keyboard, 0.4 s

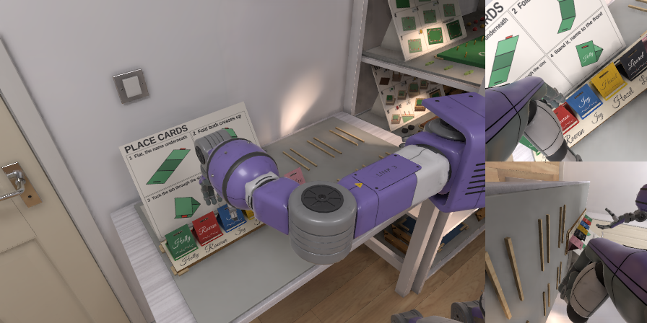R 478 629 902, -52 50 70, -79 4 -62, 0, tips 22 44 80, 17 46 124, 6 44 74, -10 40 66. L -100 579 612, 12 96 -23, 44 -27 -86, 96, tips 15 12 123, 21 -106 124, 4 -106 125, -12 -107 121. Base. Camera 1531, -5 58 81, 100 9 0

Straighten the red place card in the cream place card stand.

L> a33 f26 s6 q5
